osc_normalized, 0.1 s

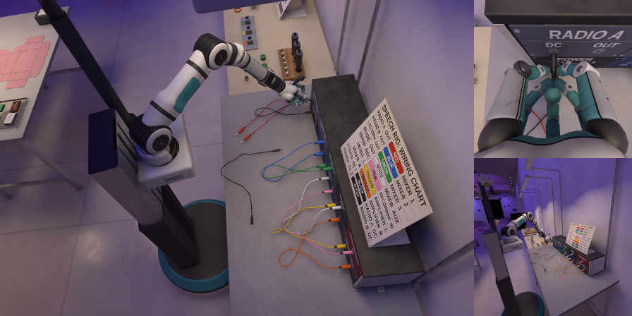R 727 268 974, 65 -12 -75, -70 -47 -54, 19, tips 0 -24 147, 23 -8 147, 5 5 143, 12 -17 93, -6 -3 142. Base. Camera 300 -763 2225, 3 54 -84, 96 -24 -13

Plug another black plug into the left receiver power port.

[0.018, -0.006, 0.007, 0.000, 0.000, 0.000, 0.80, 0.000, 0.000, 0.000, 0.000, 0.000, 0.000, 0.000, 0.000, 0.000, 0.000, 0.000, 0.000, 0.000, 0.000, 0.000, 0.000, 0.000, 0.000]
